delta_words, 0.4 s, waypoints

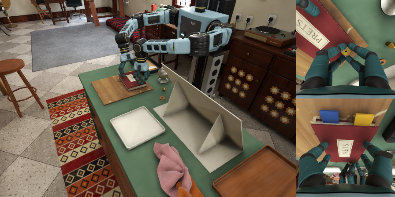R -119 565 980, 20 91 -36, 87 0 49, 81, tips 19 -49 131, 19 49 131, -19 48 132, -19 -48 131. L -40 565 892, 0 100 1, 96 0 -27, 3, tips 19 14 131, 19 -6 129, -19 -8 131, -19 8 131. Base. Camera 621, 0 62 78, 100 0 0

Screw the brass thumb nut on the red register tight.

R down 4 tipaway 0 close 16t500502500i500498501m500500500r500500501 L right 4 down 5 near 5 tipnear 1 ccw 13 open 39t500511500i500471501m500483499r500517499 B500500500
